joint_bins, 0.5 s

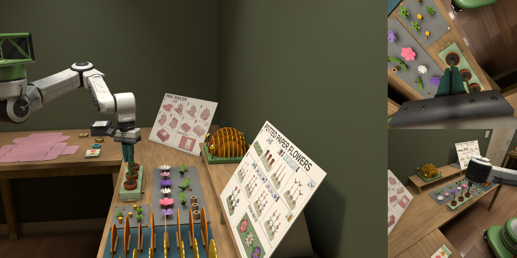R joints 2 101 98 135 88 77 43, 532 -347 943, 1 0 -100, -1 100 0, 7. Torso joints 374. Base. Camera -579 -1016 1445, 90 32 -29, 33 -94 -1

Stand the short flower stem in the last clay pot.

128 126 131 129 131 127 127 19 128 128 128 128
